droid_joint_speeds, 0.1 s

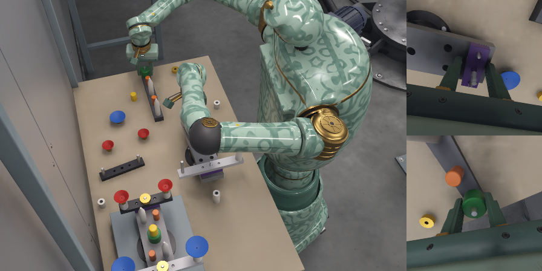R joints 99 55 -100 92 -120 96 -74, 519 -334 42, 0 0 -100, 99 -14 0, 35. L joints 109 3 -104 102 -108 89 -102, 381 -50 75, 0 0 -100, 14 -99 0, 40. Torso joints 305. Base. Camera 503 857 1223, -10 -59 -80, -99 16 1

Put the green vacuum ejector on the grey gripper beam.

[0.16, 0.03, 0.00, 0.04, 0.02, 0.17, -0.07, 0.77, 0.14, 0.01, 0.10, 0.01, 0.11, 0.10, -0.06, 0.64, 0.000, 0.000, 0.000, 0.00]
